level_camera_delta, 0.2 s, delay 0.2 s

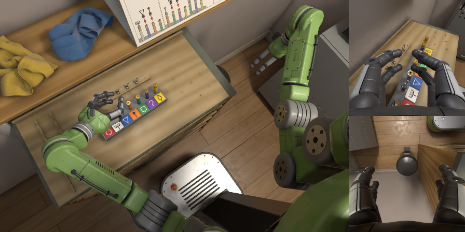R 467 819 484, 0 100 0, -83 0 -56, 126, tips 18 -74 147, 18 74 147, -18 74 147, -18 -74 147. L -145 729 252, 41 50 76, 88 -1 -47, 18, tips 18 17 147, 18 -17 146, -18 -17 146, -18 17 147. Base. Camera 894, 8 96 27, 100 -8 0

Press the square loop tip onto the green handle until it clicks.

R500500501 L528531592493517505501t500500500i500500500m500500500r500500500 B500500500
